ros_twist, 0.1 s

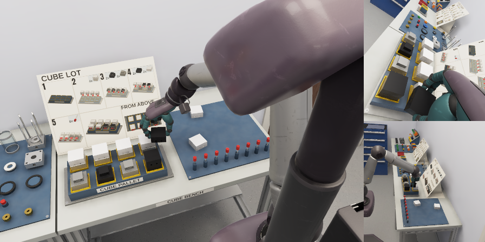R 510 205 932, 0 0 -100, 26 97 0, 44, tips 15 18 124, 23 77 125, 6 77 125, -10 43 56, -22 42 51. Base. Camera -199 336 1602, 72 -22 -65, -31 -95 -2

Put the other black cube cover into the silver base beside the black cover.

twist: {linear: {x: -0.092, y: 0.202, z: 0.035}, angular: {x: 0.00, y: 0.00, z: 0.48}}
gripper: {position: 0.029}
thumb: {thumb_x: 0.000, thumb_y: 0.000, thumb_z: 0.000}
index: {index_x: 0.000, index_y: 0.000, index_z: 0.000}
middle: {middle_x: 0.000, middle_y: 0.000, middle_z: 0.000}
ring: {ring_x: 0.000, ring_y: 0.000, ring_z: 0.000}
little: {little_x: 0.000, little_y: 0.000, little_z: 0.000}
cmd_vel: {linear: {x: 0.000, y: 0.000}, angular: {z: 0.00}}
